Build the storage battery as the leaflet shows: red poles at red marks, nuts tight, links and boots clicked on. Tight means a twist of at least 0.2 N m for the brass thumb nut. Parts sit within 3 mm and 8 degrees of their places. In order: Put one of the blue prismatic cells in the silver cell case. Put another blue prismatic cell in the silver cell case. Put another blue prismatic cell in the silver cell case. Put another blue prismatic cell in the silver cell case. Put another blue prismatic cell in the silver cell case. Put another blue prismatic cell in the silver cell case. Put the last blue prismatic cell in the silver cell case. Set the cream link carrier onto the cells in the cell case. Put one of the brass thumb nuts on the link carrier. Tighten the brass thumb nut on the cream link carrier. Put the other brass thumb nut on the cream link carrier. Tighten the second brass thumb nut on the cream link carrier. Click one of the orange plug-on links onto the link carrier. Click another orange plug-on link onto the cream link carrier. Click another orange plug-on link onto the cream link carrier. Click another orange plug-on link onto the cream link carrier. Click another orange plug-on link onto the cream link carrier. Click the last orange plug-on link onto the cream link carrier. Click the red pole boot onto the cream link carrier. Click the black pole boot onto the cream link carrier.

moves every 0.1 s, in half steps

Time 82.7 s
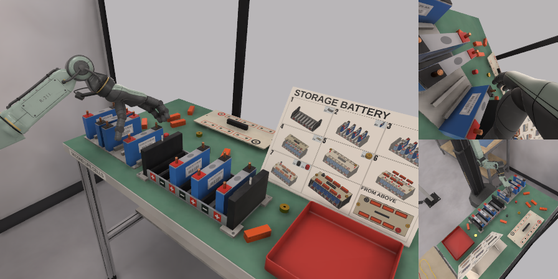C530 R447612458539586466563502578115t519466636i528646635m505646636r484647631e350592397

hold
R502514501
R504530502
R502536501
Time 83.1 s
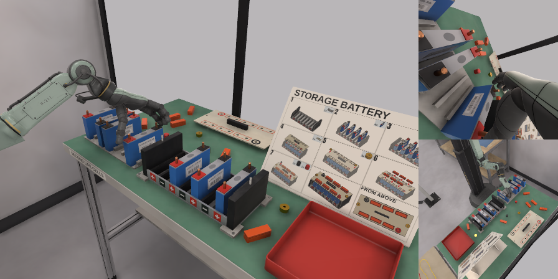C530 R447615459539586466563503578115t519466636i528646635m505646636r484647631e350592397

R502532501
R500520500
hold
hold
Rt501499499i500496503m500496503r500497503
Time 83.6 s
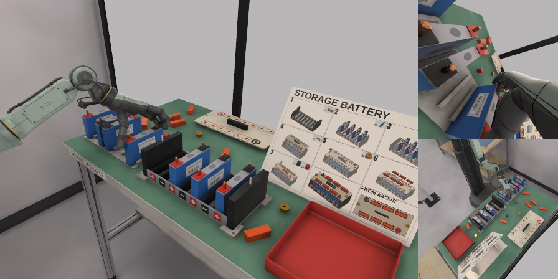C530 R447619459539586466563503578115t519466635i528646635m505646636r484647631e349593396

Ri500492506m500493506r500494505
Ri500489508m500490508r500491507
Ri500489507m500489507r500489507
Ri499500499r500489507
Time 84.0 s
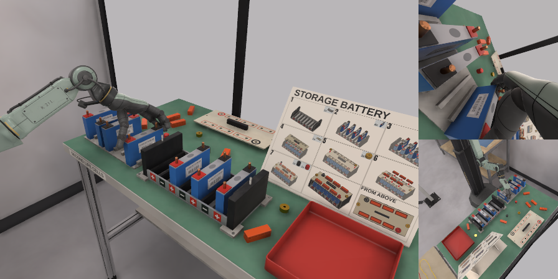C530 R447619459539586466563502578115t519464634i528640641m505638643r484639638e349592396

R499502497500500500500t500512506i499492502m500497499r500496503
Rt501524511i499485504m500494499r500499501
Rt501533513i499478507m500489501
Rt501527510i499476507m500487502
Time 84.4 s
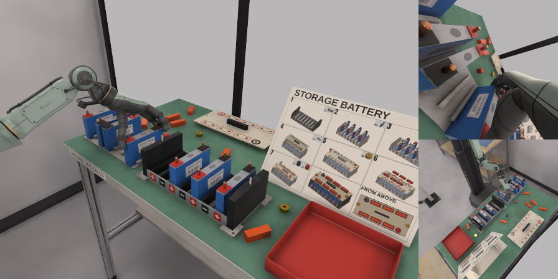C530 R447619459539586466562502578115t519473640i528637641m505637643r484632642e349593396

R502502501t501530508i499471509m500482504r500498501
Rt501530508i499472509r500497502
hold
hold
